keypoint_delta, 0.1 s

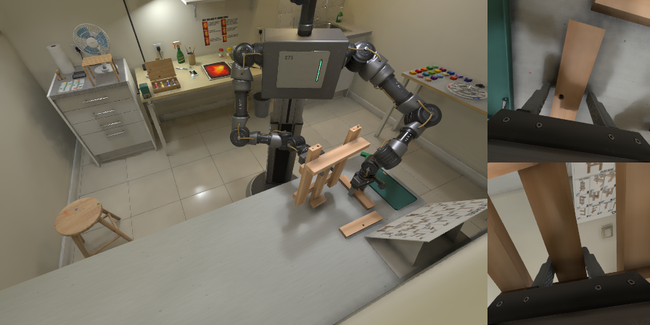R 345 724 633, 50 -1 -86, 86 0 50, 48. L 575 958 688, 0 100 0, -92 0 -40, 70. Base. Camera 975, -1 73 69, 100 2 0

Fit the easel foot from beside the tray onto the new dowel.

R500504500508502506491502496 L500500500537500516464500483 B500500500
